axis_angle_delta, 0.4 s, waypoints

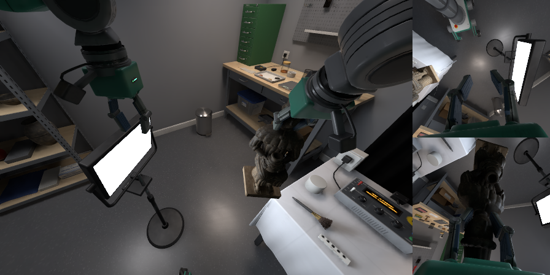R 437 -145 390, 50 3 -87, -6 100 0, 33. L 376 210 396, -1 0 -100, 1 100 0, 38. Base. Head 8 42. Camera 128 11 604, 74 10 -67, 13 -99 0

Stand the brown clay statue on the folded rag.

right position: -0.2 0.0 0.5; rotation: 0.25 -0.97 -0.03 0.2; gripper: 2.5
left position: -0.1 0.0 0.0
base: 11.7 0.0 0.1
head: -0.2 -0.1
